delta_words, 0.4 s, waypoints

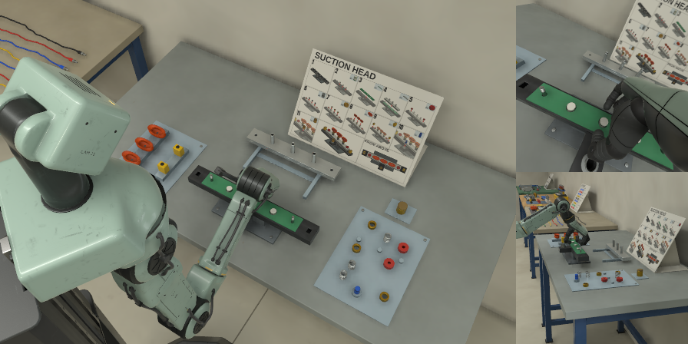R -68 1251 808, -31 95 -2, 53 19 83, 30, tips 22 22 130, 22 90 131, 8 52 83, -14 50 73. Base. Camera 1326, -3 81 59, 100 4 0

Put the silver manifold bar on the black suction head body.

R up 39 open 1t500500499i500500500m500501506r500498506 B500500500
